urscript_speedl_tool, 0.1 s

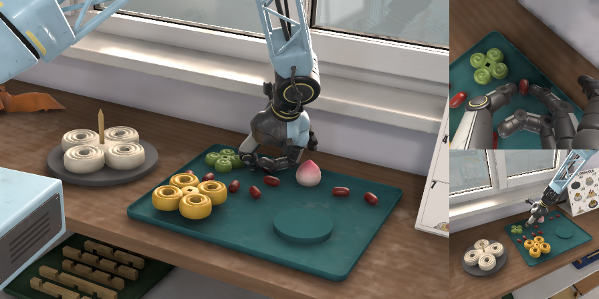R 108 685 1412, -12 87 48, 97 0 24, 22, tips 0 -27 178, 30 107 167, 0 19 179, -30 -25 119. Camera 716, 1 42 91, 100 -2 0

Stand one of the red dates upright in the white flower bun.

speedl(in_tool([0.000, 0.000, 0.000, 0.00, 0.00, 0.00]), a=5)
rq_move(225)
set_thumb([0.000, 0.016, -0.007])
set_index([0.000, 0.000, 0.000])
set_middle([0.000, 0.000, 0.000])
set_ring([0.000, 0.000, 0.000])
